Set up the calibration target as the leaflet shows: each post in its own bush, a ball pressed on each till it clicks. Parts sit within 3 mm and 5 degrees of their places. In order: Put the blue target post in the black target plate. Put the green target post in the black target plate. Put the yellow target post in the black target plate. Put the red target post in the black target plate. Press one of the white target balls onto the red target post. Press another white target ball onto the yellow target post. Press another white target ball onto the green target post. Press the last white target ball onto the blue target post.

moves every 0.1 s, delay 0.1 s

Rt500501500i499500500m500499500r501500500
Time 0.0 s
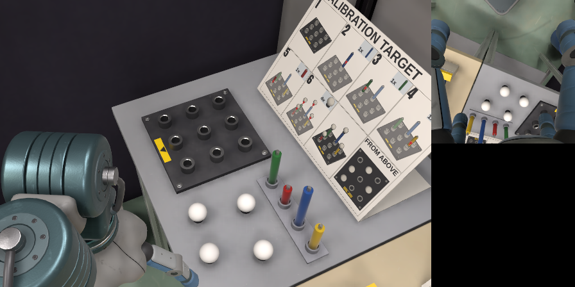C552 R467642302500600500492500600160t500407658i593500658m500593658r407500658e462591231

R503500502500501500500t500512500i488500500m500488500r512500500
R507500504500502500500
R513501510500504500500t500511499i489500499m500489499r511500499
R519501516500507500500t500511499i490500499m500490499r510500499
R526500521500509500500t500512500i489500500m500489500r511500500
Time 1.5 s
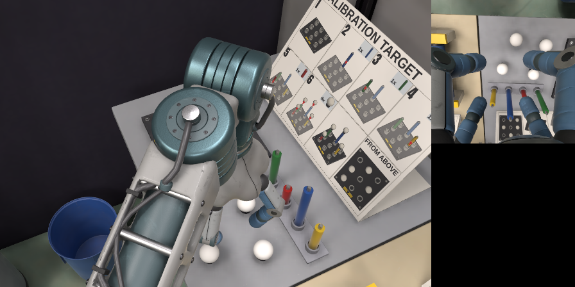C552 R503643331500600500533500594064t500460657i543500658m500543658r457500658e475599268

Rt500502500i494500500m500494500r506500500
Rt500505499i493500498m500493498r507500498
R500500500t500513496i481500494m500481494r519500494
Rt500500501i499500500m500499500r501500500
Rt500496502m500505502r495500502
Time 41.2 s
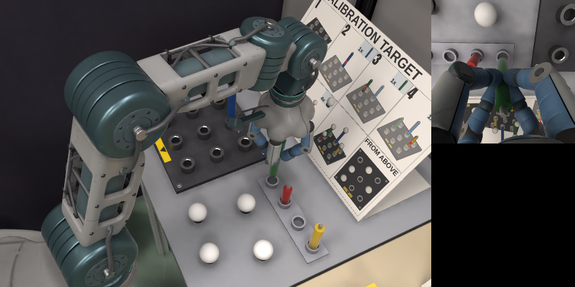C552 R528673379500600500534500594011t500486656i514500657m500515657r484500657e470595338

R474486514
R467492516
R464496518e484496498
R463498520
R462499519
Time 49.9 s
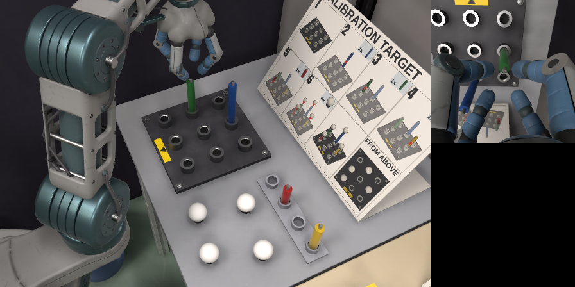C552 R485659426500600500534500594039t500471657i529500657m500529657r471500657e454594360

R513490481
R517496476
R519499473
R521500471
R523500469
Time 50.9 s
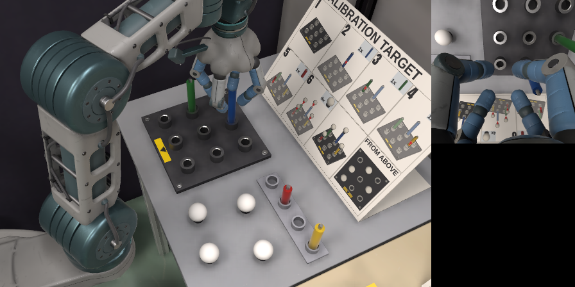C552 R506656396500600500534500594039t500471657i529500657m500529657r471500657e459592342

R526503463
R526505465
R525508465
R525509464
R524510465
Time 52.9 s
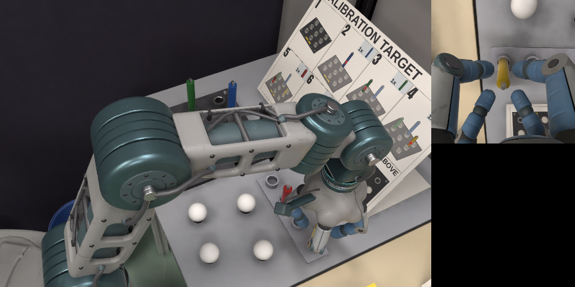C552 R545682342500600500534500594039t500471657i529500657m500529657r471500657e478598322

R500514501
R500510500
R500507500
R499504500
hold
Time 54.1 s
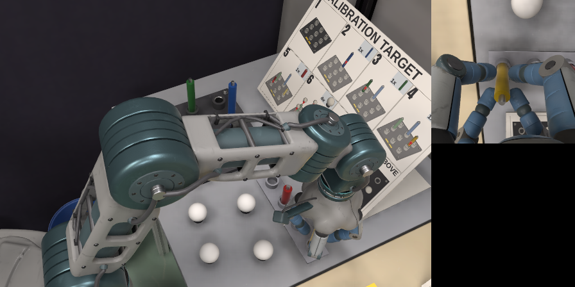C552 R545688342500600500534500594029t500475656i523500655m500523655r478500656e480598323

Rt500508497i487500495m500487495r513500494
R500500499t500500503i503500504m500503504r498500504
Rt500501502i502500503m500502503
Rt500500502i508500503m500508504r492500503
Rt500504500
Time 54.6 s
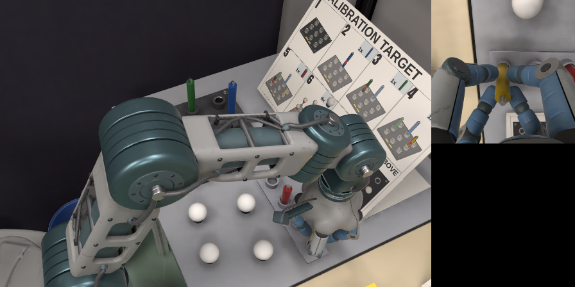C552 R545688342500600500534500594023t500479657i521500657m500521657r480500657e480598323

Rt500505500r496500500
Rt500505500
Rt500505500m500501500
Rt500505500
Rt500505500
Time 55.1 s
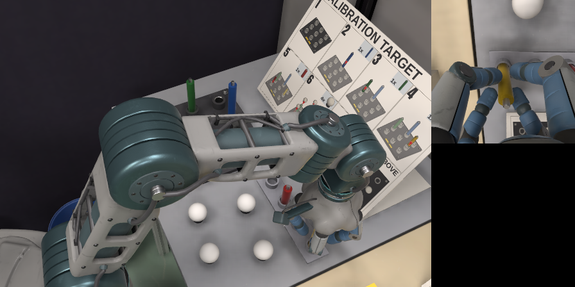C552 R545688342500600500534500594019t500487657i525500657m500524658r476500657e480598323

Rt500505500
Rt500505500
Rt500507496i488500495m500488495r511500495
Rt500516488i472500484m500470483r528500484
Rt500525480i460500472m500456469r539500472
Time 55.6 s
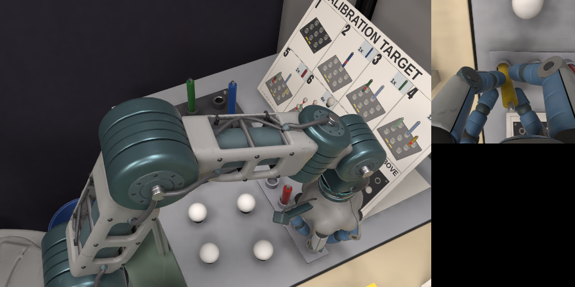C552 R545688342500600500534500594013t500492656i515500653m500523657r485500653e480598323

Rt500526480i469500477m500456468r532500476
Ri472500479r530500477
Rr530500478
Rm500456467
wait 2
R500497500
R500494500
R500490500
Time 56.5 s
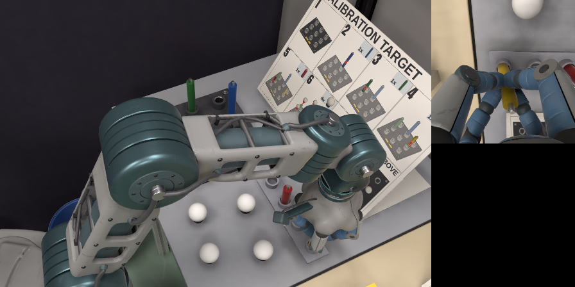C552 R545687342500600500534500594011t500493655i513500652m500523657r487500652e480598323

R499486500
R499480500
R500476500
R499472501t500524482i472501480m500456466r530501477
R496470504
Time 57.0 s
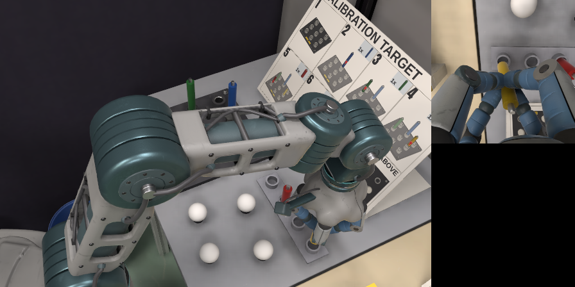C552 R545677342500600500534500594011t500493655i513500652m500523657r487500652e477597322

R489473511i473501480r530501477
R483480519i473501480r530501478
R478489526i473501480r530501478
R475495530i473501480r530501477
R473499532i473501480r530501477
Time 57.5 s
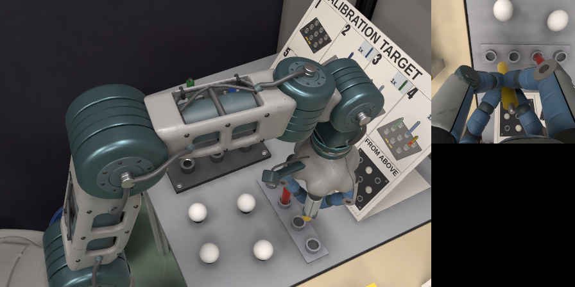C552 R537667351500600500534500594011t500493655i513500652m500523657r487500652e469594325

R472500533i473502480r530502478
R472500534i473502480r530502477
R472500534i473502480r530502477e489498506
R472501534i473502480m499455465r530502477
R471501533i473502480r530502477
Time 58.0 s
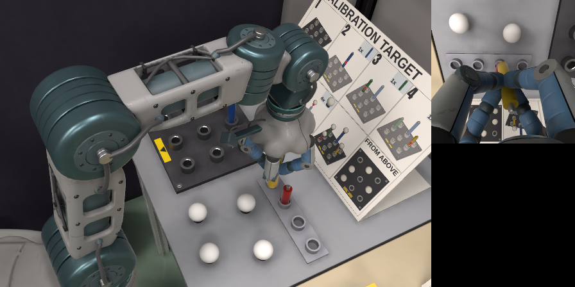C552 R522667369500600499534500594011t500493655i513500652m500523657r487500652e462592329

R471501534i473502480r530502477
R472501533i473502480r530502477
R474501531i473502480r530502477
R475501530i473502480r530502477
R478502528t500524483i473502480m499455465r530502477
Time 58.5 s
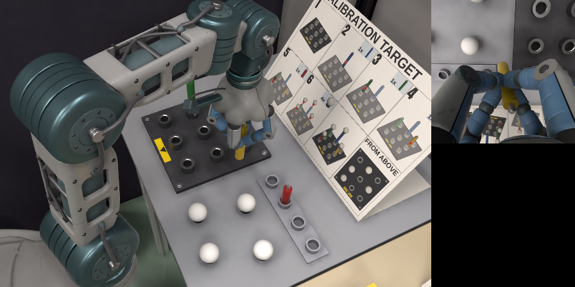C552 R507668385500600500534500594011t500493655i513500652m500523657r487500652e457591335

R480504524i473502480m499455465r530502477
R484509518i473502480m499455465r530502477
R488514513i473502481m499455465r530502478
R494516506i473503481m499455465r530502477
R497516502i473503481m499455465r530503477
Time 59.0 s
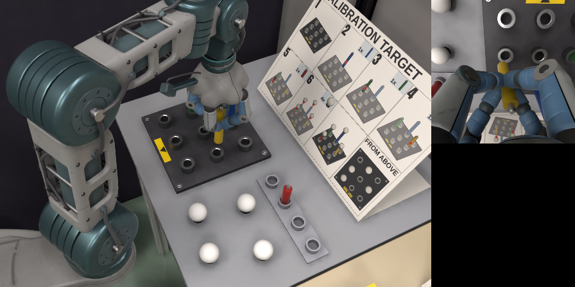C552 R499672395500600499534501594011t500493655i513500652m500523657r487500652e456592340

R499512500i473503480m499455464r530503477
R499507500t500523483i473503480m499455464r530503477
Ri473503480m499455464r530503477
Ri473503481m499456465r530503477
Ri473503481m499456465r530503477
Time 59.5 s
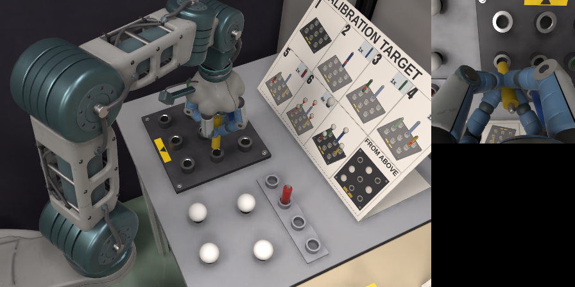C552 R498677396500600500534500594011t500493655i513500652m500523657r487500652e457592340

R501500500i473503481m499455465r530503477
Ri473503481m499455465r530503477
R500501499502500499500t500523484i473503481m499456465r530503477
R500503497504500499500i473503481m499456465r530503477
R500504496505500498500i473503481m499455465r530503477
R500505496506500498500i473503481m499455464r530503477
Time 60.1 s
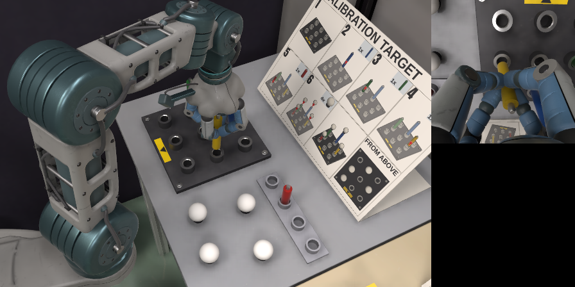C552 R498678395501600503534497594011t500493655i513500652m500523657r487500652e456591338

R499504496507500498500i473503481m499455465r530503477
R499504496507500498500i473503481m499455465r530503477
R499504496506500498500i473503481m499455464r530503477
R499504498i473503481m499455464r530503477
R500504499i473503481m499455464r530503477
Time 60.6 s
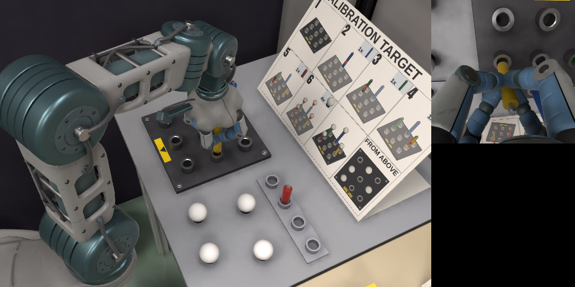C552 R498680394505599514533486593011t500493655i513500652m500523657r487500652e453591332

R500504500i474503481m499455464r530503477
R500504500i474503481m499455464r530503477
R499504500t500522484i474503481m499455464r530503477
R499504500i474503481m499455464r530503477
R500504500i474503482m499455464r530503477
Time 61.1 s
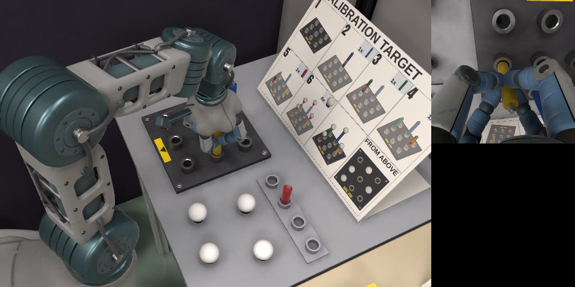C552 R498683394505599514533485593011t500493655i513500652m500523657r487500652e453591332

R500504500i474504482m499455464r530503477
R500504500i474504482m499455464r530503477
R500504500t500522485i474504482m499455464r530503477
R500504500i474504482m499455464r530503477
R500504500i474504482m499455464r530503477
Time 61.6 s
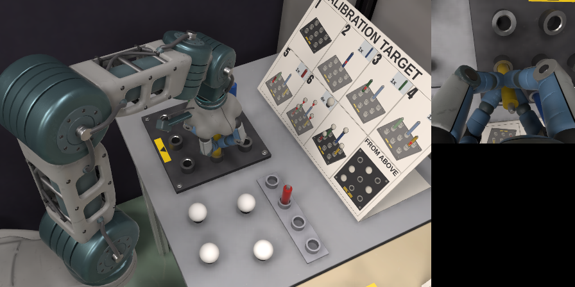C552 R498685394505599514533485593011t500493655i513500652m500523657r487500652e454591333

R500504500i474504482m499455464r530504477
R500504500i474504482m499455464r530504477
R501504500i474504482m499455463r530504477
R501504500i474504482m499455463r530504477
R500504500i474504482m499455463r530504477
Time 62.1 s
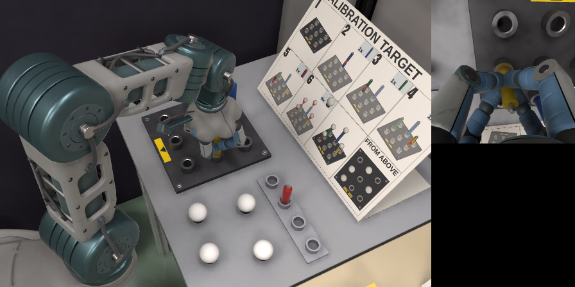C552 R498687394505599514533485593011t500492655i513500652m500523657r487500652e455591333

R500506500i474504482m499455463r530504477
R500500500i474504482m499455463r530504477
Ri474504482m499455463r530504477
Ri474504482m499455463r530504477
Ri474504482m499455463r530504477
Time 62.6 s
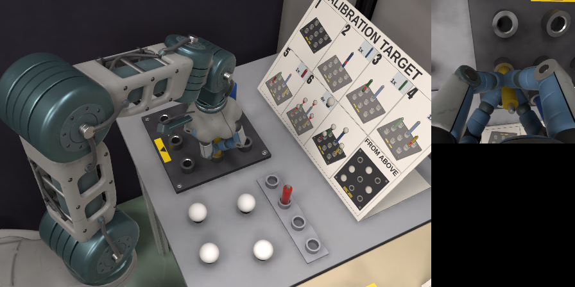C552 R498687393505599514533485593011t500492655i513500652m500523657r487500652e455591333

Ri474504482m499455463r530504477
Rt500521486i474504482m499455463r530504477
Rt500520486i475503483m499456465r529503478
Rt500510494i488502493m499476487r515502491
Rt500499500i501500500m500501500r499500500
Rt500498500i502500500m500502500r498500500
Rt500496500i504500500m500504500r496500500
Rt500481501i514500502m500511500r486500502
Rt500476501i522500504m500516500r477500504
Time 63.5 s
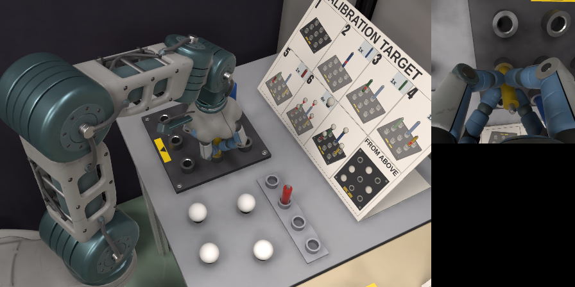C552 R498687394505599514533485593025t500485656i519500653m500529657r481500653e455591333

R500500500t500483501i516500504m500509500r484500504
Ri506500502m500499500r495500502
Rm500494500r501500501
Ri499500501
hold
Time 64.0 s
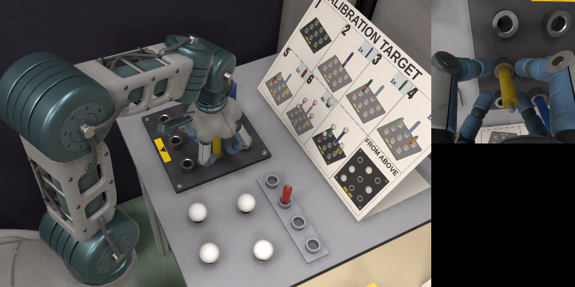C552 R498687394505599514533485593047t500468657i533500657m500533657r468500657e455591333

hold
R500498500
R500495501499500501500
R501488503497500501500
R502482505495500502500
R501477505493500502500
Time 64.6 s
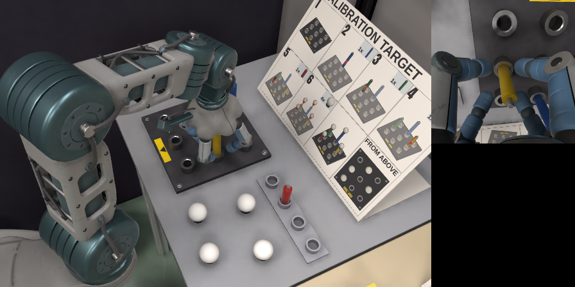C552 R498685394504599513533487593046t500468657i533500658m500532657r468500657e455591334

R501476503493500502500
R500478501494500502500
R500482500495500502500
R500489500496500501500
R500496501
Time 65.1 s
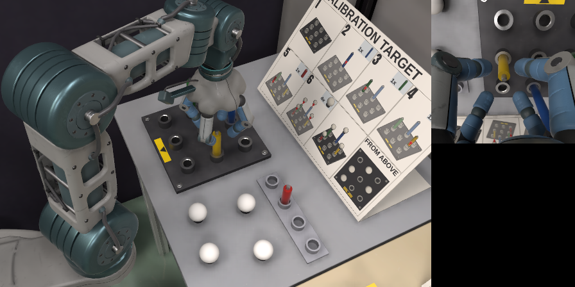C552 R499673395500600501534499594046t500468657i533500658m500532657r468500657e455591339

R500499500
hold
hold
R502500499t500504500i495500500m500495500r504500500
R505500497
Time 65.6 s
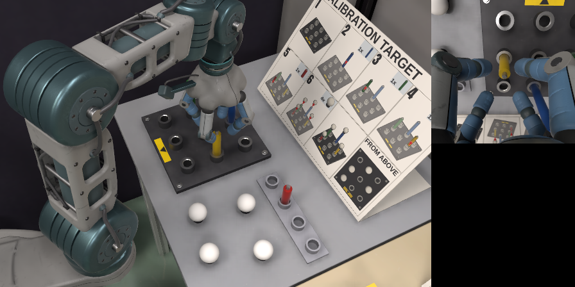C552 R499672395500600500533500594045t500468657i533500658m500532657r468500657e455591339

R509501493t500504500i495500500m500495500r504500500
R512501490t500502499i495500498m500495498r505500498
R517501487t500512495i481500492m500481492r519500492
R521501484t500504499i493500498m500493498r506500498
R524502481t500510496i484500493m500484493r515500493
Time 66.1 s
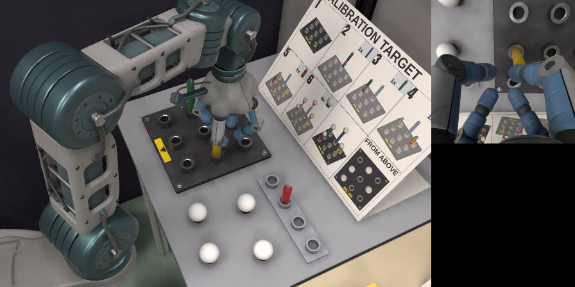C552 R506673389500600500534500594018t500479654i517500653m500516653r483500653e458592338

R525502480t500494503i510500504m500510504r491500504
R526502478500500500500r490500505
R528502477
R528502476
R528502475m500502501
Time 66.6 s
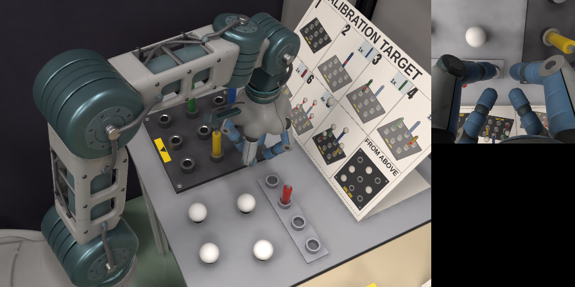C552 R521674377499600500533500594033t500474657i526500657m500525657r474500657e464593335

R528503476
R527506477
R523514482
R517522488
R508527494
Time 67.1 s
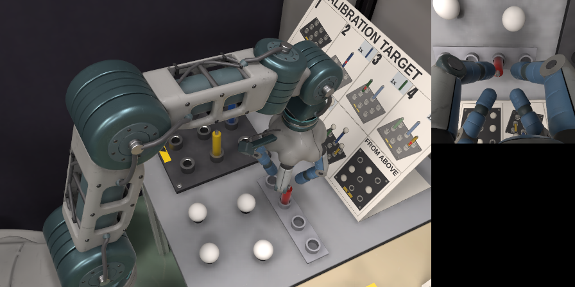C552 R533679367499600500533500594034t500473657i526500657m500526657r474500658e473596334

R502527497
R499523499
R499518500
R500512501
R500507501
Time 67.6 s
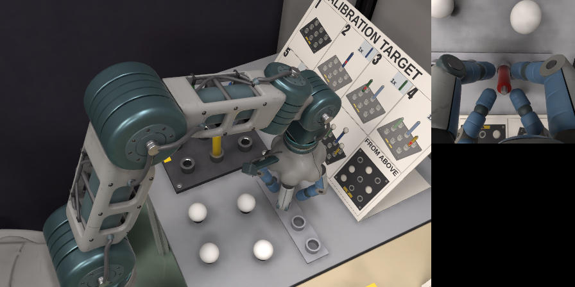C552 R534691367500600500533500594034t500473657i526500657m500526657r474500658e476597335

R500503500
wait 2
R500500500
hold
Rt500502499i496500498m500495498r505500498e502501497
R499500501t500512495i482500492m500481491r520500491
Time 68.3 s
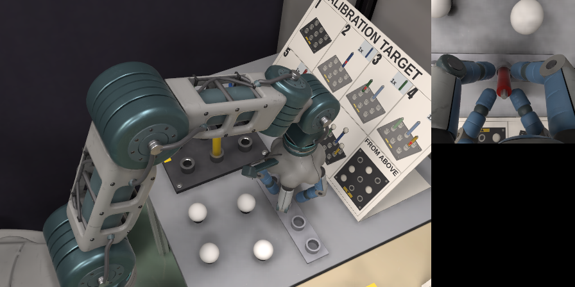C552 R534691367500600500534500594034t500473657i526500657m500526657r474500658e476597335

Rt500505498i492500497m500492497r509500497
Rt500513494i480500490m500481490r520500489
Rt500513494i479500488m500481489r521500488
Rt500508496i484500491m500486492r515500491
Rt500515491i475500483m500477484r525500483
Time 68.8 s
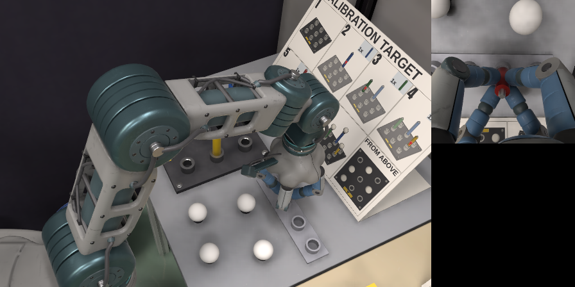C552 R534692367500600500534500594012t500483653i516500653m500514652r486500653e476597335

Rt500519488i468500477m500471479r531500477
Ri468500476m500470478r531500476
Rt500519488
Ri468500476
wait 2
R500498500
R500495500
R500491500
R500488500
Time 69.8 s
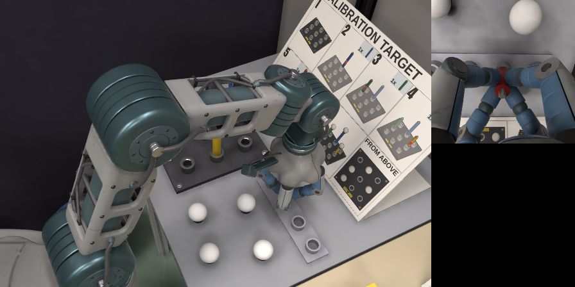C552 R534690367500600500534500594011t500483653i516500653m500513652r486500653e476597334

R500484500
R501481500
R500477500
R499474501
R496472504
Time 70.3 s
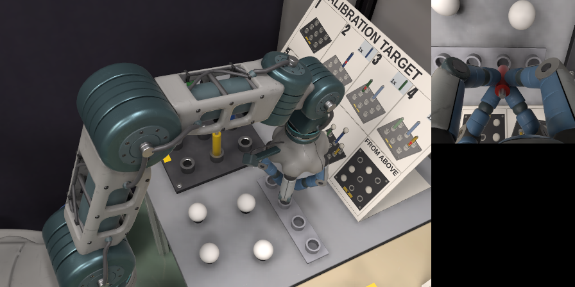C552 R534680367500600500534500594011t500483653i516500653m500513652r486500653e472595333

R492472508
R485474514
R478479518
R473483522
R471485524
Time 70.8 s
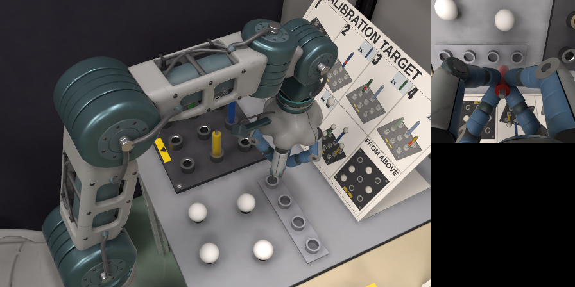C552 R528668372500600500534500594011t500483653i516500653m500513652r486500653e467593334

R469486525
R469487526
R468488527
R466490528e489499504
R465494529
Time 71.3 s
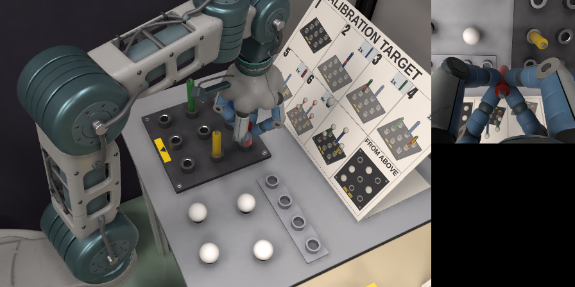C552 R512661385500600500534500594011t500483653i516500653m500513652r486500653e458592337

R465498529
R464501529
R464501528
R465501528
R467502529
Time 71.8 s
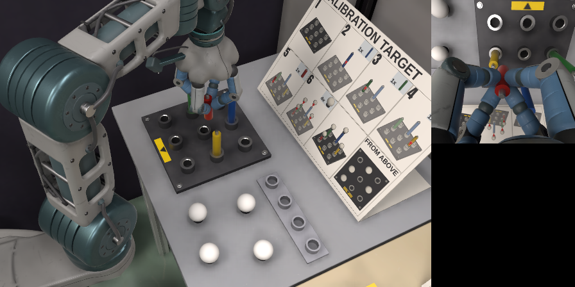C552 R491660402500600500534500594011t500483653i516500653m500513652r486500653e451591342

R468502529
R468501527
R469502525
R472506524
R478514519i467500475m501471478
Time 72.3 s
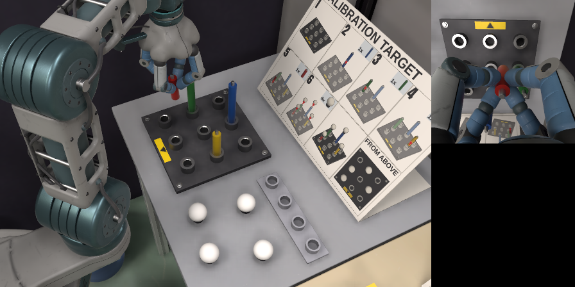C552 R475661414500600500534500594011t500483653i516500653m500513652r486500653e448591348

R485522512
R492526505
R497526502
R499523500
R500520499
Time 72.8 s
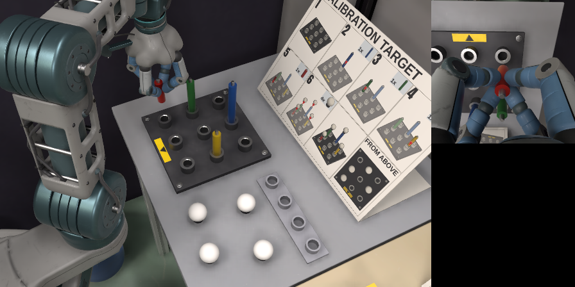C552 R468672420500600500534500594011t500483653i516500653m500513652r486500653e447592353

R500517499
R500514500
R500510500
R500506500
hold
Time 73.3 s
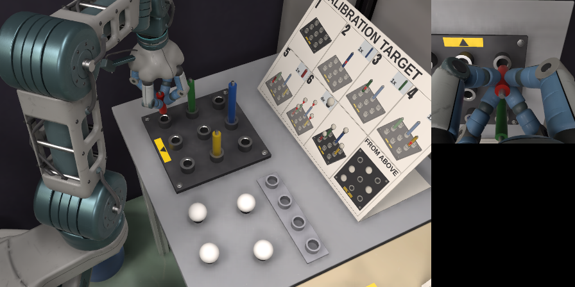C552 R468681420500600500534500594011t500483653i516500653m500513652r486500653e448592355

hold
hold
R501501500
R501502500499500501500
R501504500
R500505500499500501500
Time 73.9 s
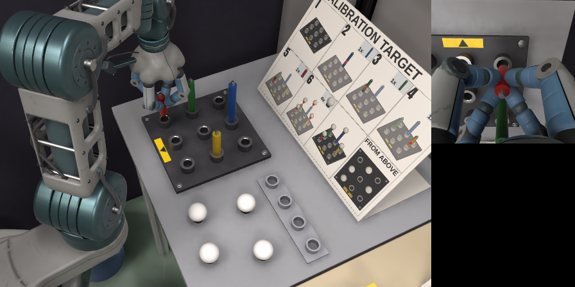C552 R469682420499600499534501594011t500483653i516500653m500513652r486500653e449592356

R500505500498500501500
R500504500498500501500
R501504500499500501500
R500505500
R500505500
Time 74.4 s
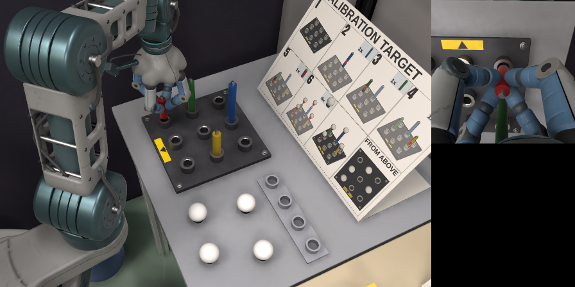C552 R469685420497600497534504594011t500483653i516500653m500513652r486500653e449593358

R500504500
R500503500
R501504500
R500504500
R500504500
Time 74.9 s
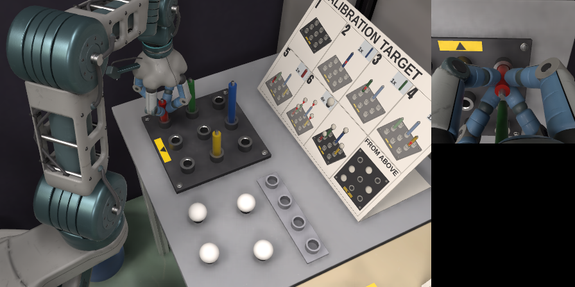C552 R469687420497600497534504594011t500483653i516500653m500513652r486500653e450593359

R500504500
R500505500
R500504500
R500504500
R500504500
